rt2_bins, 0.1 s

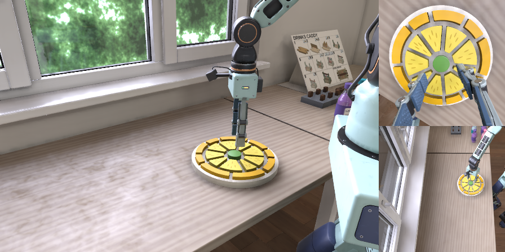R 313 -248 97, 0 -1 -100, 35 -94 1, 60. Base. Camera 192 501 466, 31 -85 -42, -94 -34 0

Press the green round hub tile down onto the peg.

0 122 126 141 129 127 128 126 128 128 128
